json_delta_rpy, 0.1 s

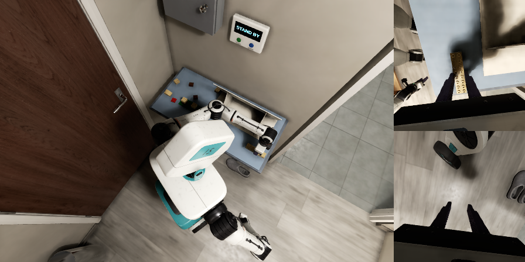R 190 -340 440, 0 0 -100, 87 50 0, 50. L 495 -52 891, 0 0 -100, 93 37 0, 31. Base. Camera -14 -182 2128, 21 34 -92, 82 -57 -2

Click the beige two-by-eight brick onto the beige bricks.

{"left": {"position": {"x": -0.8, "y": 1.8, "z": 8.0}, "grip": 0.00}}
